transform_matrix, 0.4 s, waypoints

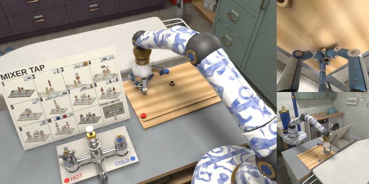R 638 150 17, 0 0 -100, -30 95 0, 15, tips 0 -7 131, 18 9 132, -18 9 132. Base. Camera -121 432 853, 64 -22 -73, -35 -94 -3
matrix: -0.955 -0.298 0.000 0.638 -0.298 0.955 -0.001 0.150 0.000 -0.001 -1.000 0.017; gripper: 0.015; thumb: 0.000 -0.007 0.131; index: 0.018 0.009 0.132; middle: -0.018 0.009 0.132
base: 0.000 0.000 0.000

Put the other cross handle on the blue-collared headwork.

matrix: -0.955 -0.298 0.000 0.638 -0.298 0.955 -0.001 0.150 0.001 -0.001 -1.000 0.043; gripper: 0.001; thumb: 0.000 -0.002 0.128; index: 0.009 0.005 0.127; middle: -0.009 0.005 0.127
